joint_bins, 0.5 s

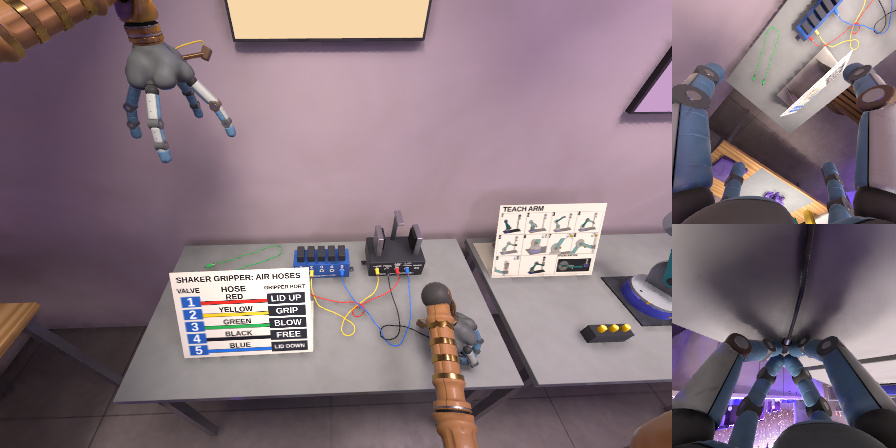R joints 41 1 -34 96 -33 -110 62, 457 -441 22, -31 -48 -82, 29 -87 40, 8, tips 0 -16 177, 17 4 177, 1 12 174, -11 -1 175. L joints 46 106 -78 76 -77 105 -57, 765 336 657, 0 0 -100, 0 -100 0, 195, tips 0 110 179, 110 0 179, 0 -110 179, -110 0 179. Torso joints 515. Base. Camera 119 -1 963, 72 -3 -70, -4 -100 0

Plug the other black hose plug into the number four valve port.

128 122 129 134 122 133 119 0 128 129 127 125 128 127 128 125 127 130 128 127 128 128 128 128 128 128 128 255 128 128 128 128 128 128 128 128 128 128 128 128 128 128 128 128
